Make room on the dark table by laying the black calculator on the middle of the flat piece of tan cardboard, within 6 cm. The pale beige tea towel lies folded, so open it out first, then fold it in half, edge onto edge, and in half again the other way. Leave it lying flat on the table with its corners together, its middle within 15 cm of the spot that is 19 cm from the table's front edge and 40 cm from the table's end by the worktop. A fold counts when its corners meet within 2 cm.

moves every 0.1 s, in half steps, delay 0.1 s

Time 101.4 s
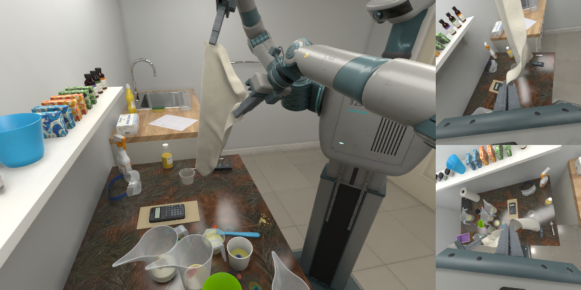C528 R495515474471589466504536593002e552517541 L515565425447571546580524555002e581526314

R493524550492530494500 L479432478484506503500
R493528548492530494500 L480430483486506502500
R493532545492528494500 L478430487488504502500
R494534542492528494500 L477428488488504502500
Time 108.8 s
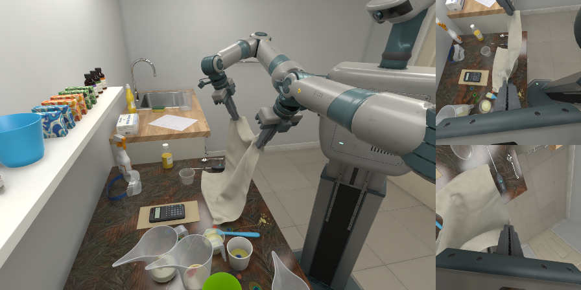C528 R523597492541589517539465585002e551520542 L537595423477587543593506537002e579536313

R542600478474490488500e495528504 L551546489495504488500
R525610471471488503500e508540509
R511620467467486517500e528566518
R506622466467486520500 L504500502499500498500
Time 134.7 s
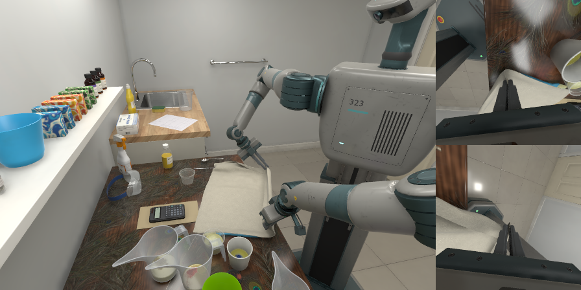C528 R567672507566575493574436521007e567559547 L545667401486591540409505458003e581558309

R440418516528496500500e353386480 L448430500501488510500
R432410515528496502500e363384471 L439422499502486512500
R429406515524494506500e381374464 L432416500503486513500
R426406515517492511500e433390467 L425414498504486515500
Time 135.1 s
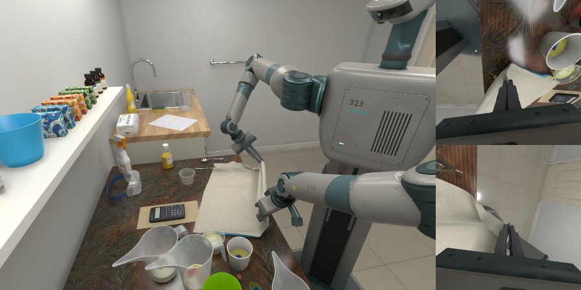C528 R559662509566575502574434514007e548542545 L539659402481589541411502454002e582553308

R425402516513492512500e470402473 L422410498506486516500
R422400516512492514500e496418480 L419408497506484516500
R420400517514492514500e507430484 L417408497506484516500
R420398517514490514500e507436484 L415406496506484516500
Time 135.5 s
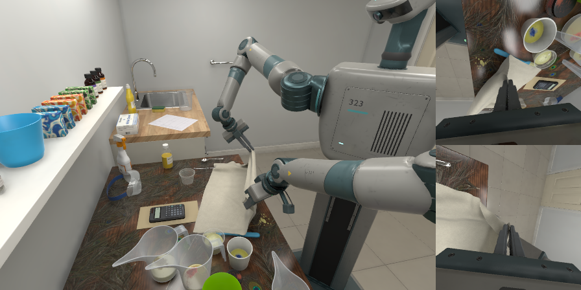C528 R544644510560579512579439511007e542525541 L524642404469584544415496447002e582547308

R419400519514490514500e506440482 L415408496506484516500
R419398519514490514500e505444481 L417406494506484516500
R420398517514492514500e502448480 L417408494506484516500
R419398516512492514500e503452482 L415406493507484518500
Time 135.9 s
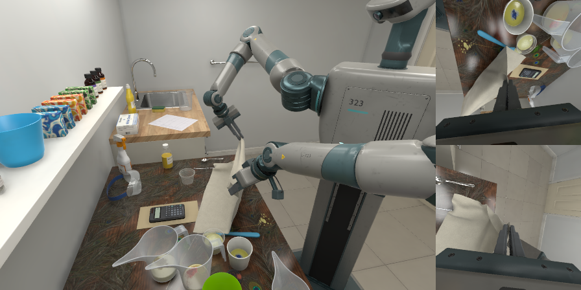C528 R529627511552583520583446511007e544514538 L510627405459579545420492440002e582541308

R419398513506496513500e511458485 L414404491508486519500
R420400510499498514500e520476493 L414402488512486521500
R420400507493500514500e525490502 L415400486514486522500
R420400505490500516500e518492500 L413400484514486522500
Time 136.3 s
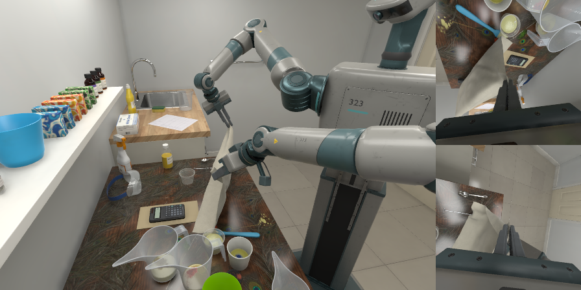C528 R514609512544587523587453512007e547507536 L496611405448571547425489435002e581538310

R419398503489500515500e506490498 L415400486514486522500
R419400503490500516500 L415400486515486521500
R419402503489500515500 L415402486517486523500
R423408502490500516500 L416406484515488521500
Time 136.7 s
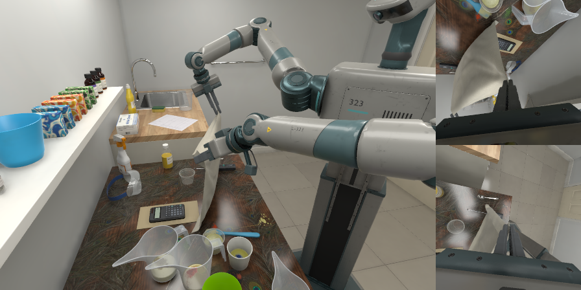C528 R501595512537592516591461515007e550506536 L483596405438561550430486430002e581537310

R430422501492502515500 L423422484512490521500
R438442500492502515500 L432440481510490518500
R449468501492502515500e484512503 L443466482509492514500
R462492501493500514500e490520506 L453486482505494509500
